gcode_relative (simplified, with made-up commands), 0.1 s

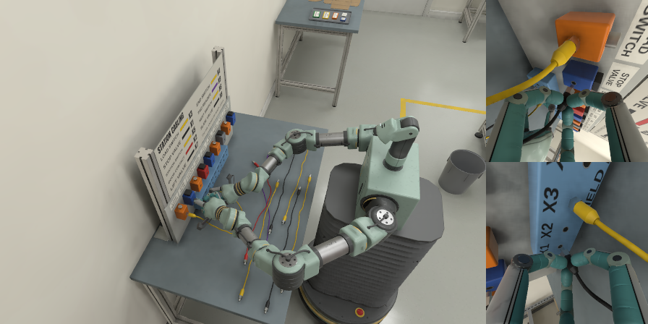R 713 150 60, 78 31 -54, -61 22 -76, 10, tips 0 -8 132, 15 7 132, -13 7 132. L 711 224 175, 79 -45 -43, 60 40 69, 10, tips 0 8 132, 14 -7 132, -14 -7 132. Base. Camera 265 911 1299, 23 -62 -75, -95 -31 -3

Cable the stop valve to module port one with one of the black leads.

T1 G91 G1 X0.8 Y0.0 Z0.0 A0.0 B0.0 C0.0 S0.0
T2 G91 G1 X0.3 Y0.4 Z0.1 A0.0 B0.0 C0.0 S0.0
